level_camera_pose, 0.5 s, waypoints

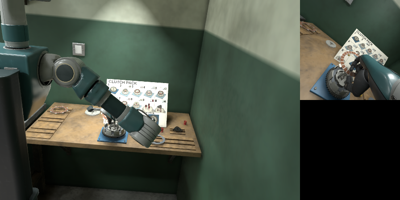R -169 634 1194, 0 94 35, -2 -35 94, 7, tips 18 31 107, 19 61 109, 7 44 63, -10 42 56, -22 42 51. Base. Camera 757, 3 38 92, 100 -9 0
R458659548500594535498465594007t500500500i500500500m500500500r500500500l500500500 B500500500

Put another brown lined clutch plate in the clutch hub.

R463665547500594534499466594000t501510495i501490495l501500500 B500499500
